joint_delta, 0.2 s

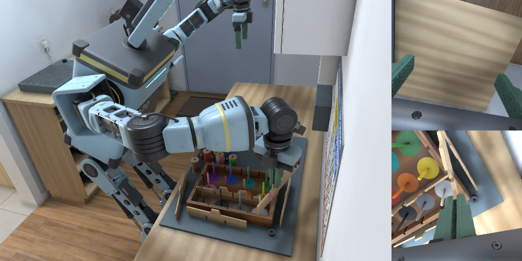R joints 125 34 -96 64 -84 92 -39, 633 -292 138, 1 -1 -100, 93 -36 1, 3. L joints 153 64 -94 109 -64 112 -130, 401 344 308, 0 0 -100, 0 100 0, 110. Torso joints 415. Base. Camera 700 -957 751, -33 77 -55, 94 33 -9

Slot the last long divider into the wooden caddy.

R513526495571513501635497 B500500500
